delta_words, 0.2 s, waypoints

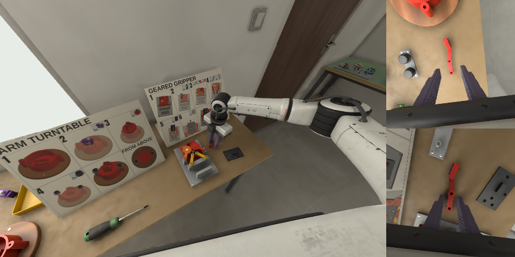R 105 552 384, 0 100 0, 63 0 -78, 29. L -756 489 -150, 0 100 0, 41 0 -91, 47. Base. Head -10 49. Camera 568, 0 75 66, 100 0 0

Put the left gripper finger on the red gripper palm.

R down 2 tipaway 0 close 29 L right 0 cw 1 B499500499 E503500
